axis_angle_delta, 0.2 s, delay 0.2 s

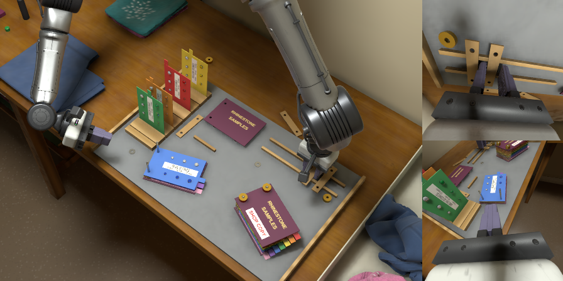R 304 26 949, -63 68 -37, 74 68 0, 0. L -110 408 859, 0 0 -100, 19 -98 0, 26. Base. Camera 651 893 2185, -37 -45 -81, -78 63 0

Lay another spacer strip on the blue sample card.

right position: 0.0 0.0 0.0; rotation: -0.05 0.93 0.36 0.1
left position: 0.0 0.0 -0.8; rotation: 0.15 0.67 0.72 0.7; gripper: 0.0
base: 0.0 0.0 0.0
